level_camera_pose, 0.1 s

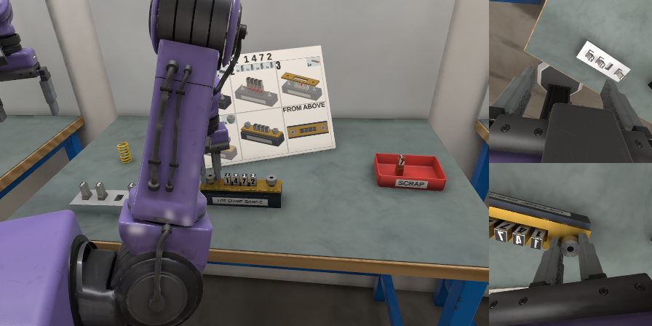R -106 453 701, 0 100 1, -96 0 -29, 24. L -474 270 703, 0 100 0, 97 0 25, 94. Camera 519, -3 52 86, 100 5 0
R474613425500600501404500471024 L381568426500600500597500525094

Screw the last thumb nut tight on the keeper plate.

R474613425500600501403500475000
